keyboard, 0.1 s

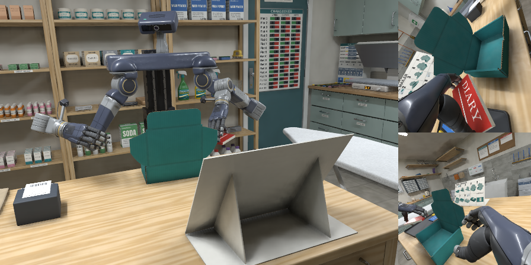R -373 313 1180, 78 51 35, 53 -26 -80, 50, tips 15 14 124, 21 79 126, 4 79 126, -12 80 122, -28 81 110. L 75 363 1325, 19 97 -12, 49 1 87, 96, tips 14 22 118, 21 -113 120, 5 -114 121, -12 -110 120, -28 -106 100. Base. Camera 1347, -1 25 97, 100 3 0

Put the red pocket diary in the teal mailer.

L> a13 s5 e4
